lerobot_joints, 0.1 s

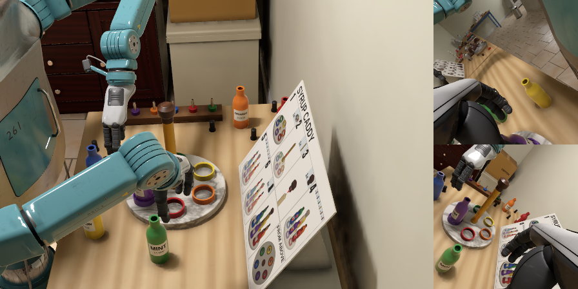R joints 91 43 -76 89 109 -72 -40, 510 -146 247, 0 0 -100, 11 99 0, 59, tips 15 10 124, 21 84 125, 4 84 125. L joints 114 47 -116 140 75 -36 19, 310 71 180, 1 0 -100, -19 98 -1, 48, tips 15 -15 125, 23 -78 125, 6 -78 125. Torso joints 327. Base. Camera 789 -874 1026, -20 74 -64, 97 23 -4
{"right_j1.pos": 91.4, "right_j2.pos": 42.9, "right_j3.pos": -75.8, "right_j4.pos": 88.8, "right_j5.pos": 109.4, "right_j6.pos": -71.6, "right_j7.pos": -40.0, "right_grip.pos": 62, "right_thumb_x.pos": 15.3, "right_thumb_y.pos": 9.6, "right_thumb_z.pos": 124.1, "right_index_x.pos": 21.1, "right_index_y.pos": 83.7, "right_index_z.pos": 125.4, "right_middle_x.pos": 4.1, "right_middle_y.pos": 84.1, "right_middle_z.pos": 125.1, "left_j1.pos": 113.7, "left_j2.pos": 46.7, "left_j3.pos": -116.4, "left_j4.pos": 139.8, "left_j5.pos": 75.0, "left_j6.pos": -36.2, "left_j7.pos": 19.3, "left_grip.pos": 50, "left_thumb_x.pos": 14.9, "left_thumb_y.pos": -15.4, "left_thumb_z.pos": 124.6, "left_index_x.pos": 23.4, "left_index_y.pos": -77.9, "left_index_z.pos": 125.3, "left_middle_x.pos": 6.3, "left_middle_y.pos": -78.5, "left_middle_z.pos": 125.0, "t1.pos": 326.6, "forward.pos": 0.0, "left.pos": 0.0, "turn_left.pos": 0.0}

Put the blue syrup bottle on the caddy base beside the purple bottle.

{"right_j1.pos": 91.3, "right_j2.pos": 42.8, "right_j3.pos": -75.8, "right_j4.pos": 88.8, "right_j5.pos": 109.3, "right_j6.pos": -71.5, "right_j7.pos": -40.0, "right_grip.pos": 62, "right_thumb_x.pos": 15.1, "right_thumb_y.pos": 10.1, "right_thumb_z.pos": 124.1, "right_index_x.pos": 21.0, "right_index_y.pos": 83.9, "right_index_z.pos": 125.4, "right_middle_x.pos": 4.1, "right_middle_y.pos": 83.9, "right_middle_z.pos": 125.1, "left_j1.pos": 115.0, "left_j2.pos": 47.6, "left_j3.pos": -118.3, "left_j4.pos": 140.3, "left_j5.pos": 82.7, "left_j6.pos": -34.2, "left_j7.pos": 6.4, "left_grip.pos": 50, "left_thumb_x.pos": 15.0, "left_thumb_y.pos": -15.8, "left_thumb_z.pos": 124.6, "left_index_x.pos": 23.4, "left_index_y.pos": -78.1, "left_index_z.pos": 125.3, "left_middle_x.pos": 6.3, "left_middle_y.pos": -78.7, "left_middle_z.pos": 125.0, "t1.pos": 326.8, "forward.pos": 0.1, "left.pos": 0.0, "turn_left.pos": 0.0}
